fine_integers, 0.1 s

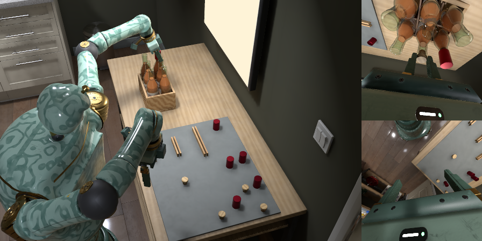R 346 45 1180, 0 0 -100, 0 100 0, 110. L 153 792 1080, 30 17 -94, -50 86 0, 26. Base. Camera 632 -703 2161, -18 70 -69, 97 23 -1
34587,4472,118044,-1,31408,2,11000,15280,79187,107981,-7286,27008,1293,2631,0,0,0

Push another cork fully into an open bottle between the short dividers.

34599,4513,118035,-2,31408,1,11000,15311,79206,107834,-7294,27083,1322,4554,15,-10,-2
